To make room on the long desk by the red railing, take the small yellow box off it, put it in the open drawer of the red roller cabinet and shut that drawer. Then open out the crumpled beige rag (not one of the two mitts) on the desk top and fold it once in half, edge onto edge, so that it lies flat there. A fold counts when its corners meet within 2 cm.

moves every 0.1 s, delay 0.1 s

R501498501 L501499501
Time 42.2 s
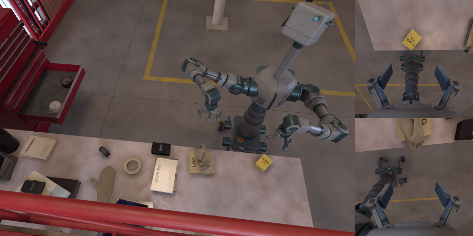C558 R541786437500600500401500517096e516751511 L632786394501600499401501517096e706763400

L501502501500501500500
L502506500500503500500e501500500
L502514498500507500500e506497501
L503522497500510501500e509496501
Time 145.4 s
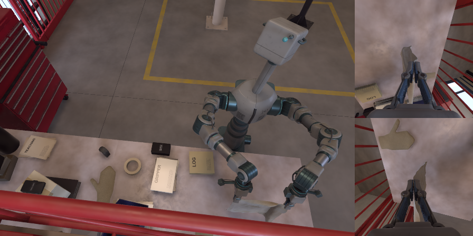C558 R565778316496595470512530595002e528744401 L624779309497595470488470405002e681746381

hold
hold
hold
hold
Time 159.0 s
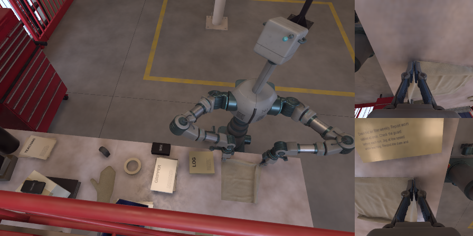C558 R569847393499599490512510599002e498762411 L631848385479598492488489401002e719773387

hold
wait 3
R500499500
R500499499
hold
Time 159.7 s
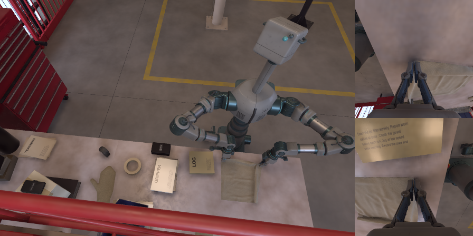C558 R569847393499599490512510599002e498762411 L631848385479598493488490401002e719774387

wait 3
L500498501
L500498501500500500514
L500498501
L500498501
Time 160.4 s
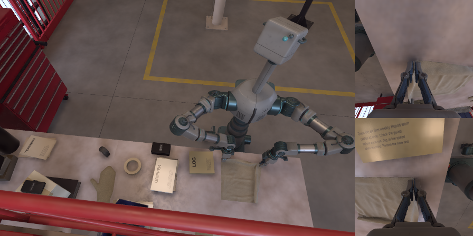C558 R569847393499599490512510599002e498762411 L631848385479598493488490401010e719774387

hold
L500496501500500500513e500497500
L500493501e498494500
Re500498500 L500488500
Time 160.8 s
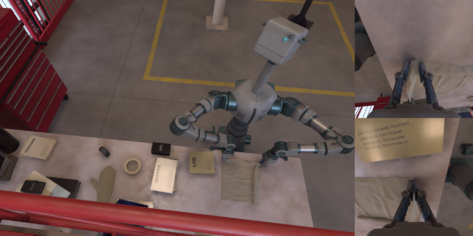C558 R569847393499599490512510599002e498762411 L631847385479597493488490401030e719773387

L499482499500500499500
L498478493500500498500
L496480484502500496500
L492483471503500493505
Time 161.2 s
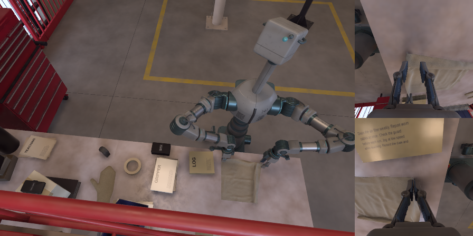C558 R570847393499599490512510599002e498762411 L631840383481598493487491401030e719768388

L489486460504499490500
L487490453504499489507
L486494450503500490500
L485500450501500493500
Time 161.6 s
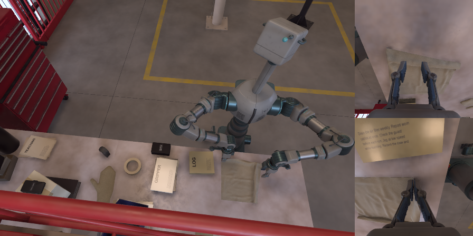C558 R569847393499599490512510599002e498762411 L626835365495600499488499401037e707764382

L485504449500500496500e466506485
L486507451e467509487
L488507456e473511490
L491507465e477511492
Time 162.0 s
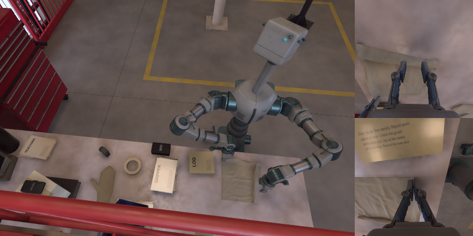C558 R569847393499599490512510599002e498762411 L619837343501600501487501401037e692766376

L494504476
L497502487
hold
L501499499
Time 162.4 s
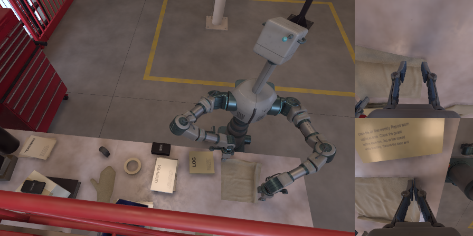C558 R569847393499599490512510599002e498762411 L616838334500600500487501401037e685769373

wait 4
L501499501
hold
hold
L503500507500502499504
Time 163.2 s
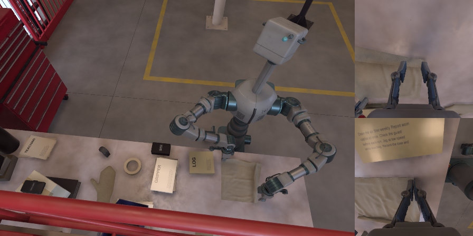C558 R569847393499599490512510599002e498762411 L617839334500600500487500401037e685769373

L506503515500504498505
L509505526499508496500
L511507534499510495504
L510509534499510495500
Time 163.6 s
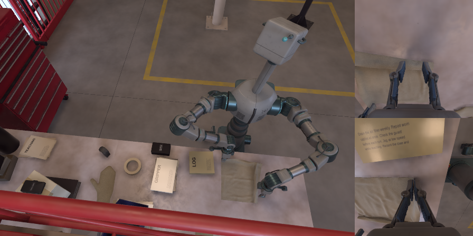C558 R569847393499599490512510599002e498762411 L619841342504600498479499402044e688769374

L509511529500509496500
L505513519500506497500
L502514509
R500499501 L500512504
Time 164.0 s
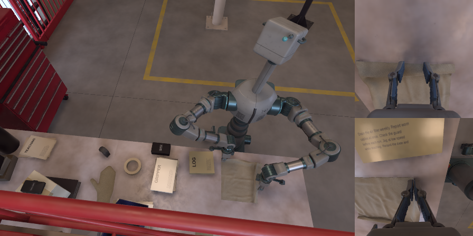C558 R569847393499599490512510599002e498762411 L622846352509600497469500405046e691769375

L499508502
L500503501500501500500
hold
hold
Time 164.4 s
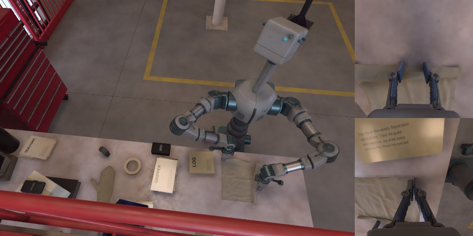C558 R569847393499599490512510599002e498762411 L622850352510599497468500405046e690771374

L500499501
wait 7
L501499501
L503500500500498500500
L507499500500497500500
L510499500500495500500
L513499499500494500500
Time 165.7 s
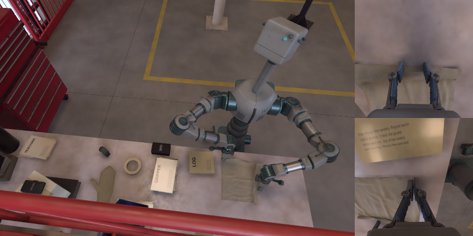C558 R569847393499599490512510599002e498762411 L623850352510599497470500405046e691771374

L514499499500493500500
L515499499500492500500
L514498499500493500500
L511498500500494500500
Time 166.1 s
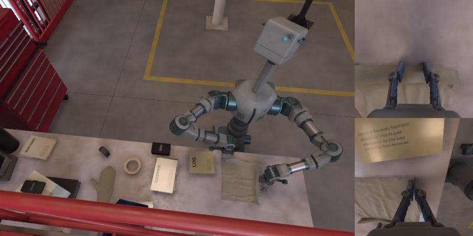C558 R569847393499599490512510599002e498762411 L628850351510600498480500402046e696771376

L508499500500496500500
L505499501500498500500
L503499501
hold
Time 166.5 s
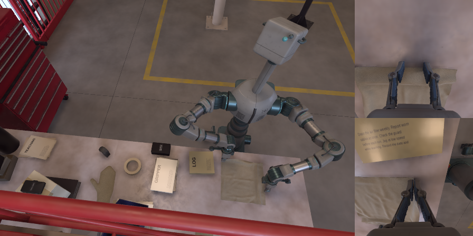C558 R569847393499599490512510599002e498762411 L632850351509600499486500401046e699771377

hold
hold
L500496501
L501493501
L501488504500499500500
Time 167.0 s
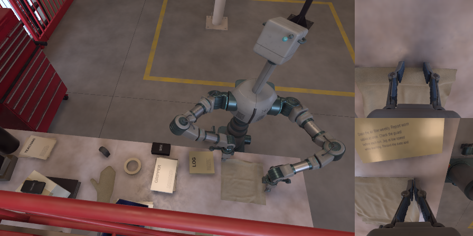C558 R569847393499599490512510599002e498762411 L632850351510600499486500401046e699771377

L501484509500499501500
L501481518500500502500
L501480527501500504500
L501483536501499504500
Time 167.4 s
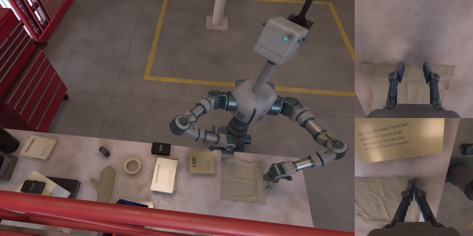C558 R569847393499599490512510599002e498762411 L633844355508600499487500401046e702768379

L500486542501499505500
L500490546501500504500e512494508
L501494547501500503500e508493507
L501497544
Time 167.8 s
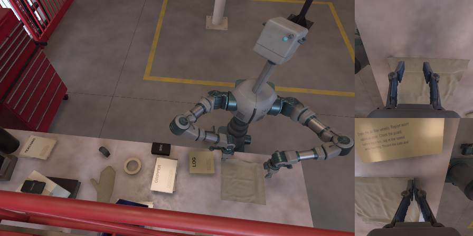C558 R569847393499599490512510599002e498762411 L633838371502600499488499401046e709765383

L501500538
L500499527
L500500518
L500500509
